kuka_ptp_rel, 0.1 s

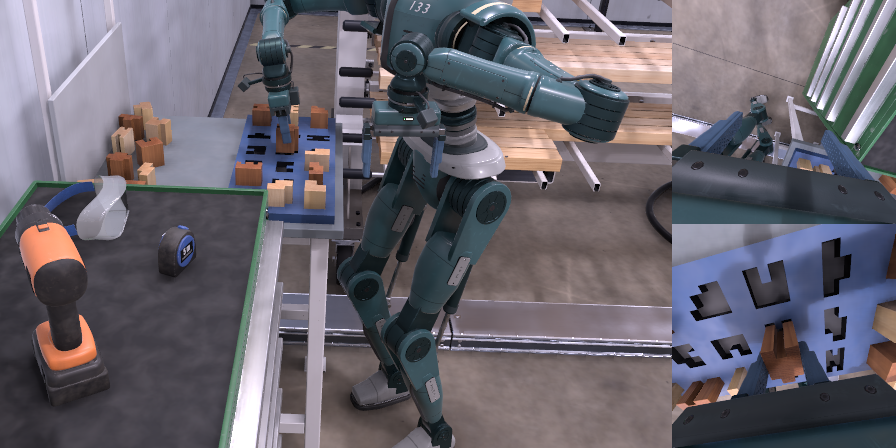R joints 64 60 -85 128 -101 84 92, 300 -203 68, -16 7 -98, -42 -91 0, 40. L joints 109 88 -96 133 -81 99 -64, 300 340 233, 0 0 -100, 94 -34 0, 110. Torso joints 459. Base. Camera 915 1345 825, -38 -77 -52, -91 42 4

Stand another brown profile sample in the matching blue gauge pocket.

R: PTP_REL {A1 -0.28, A2 -0.20, A3 -0.16, A4 -0.31, A5 -0.36, A6 -0.25, A7 -0.08}
R: GRIP(34.7)
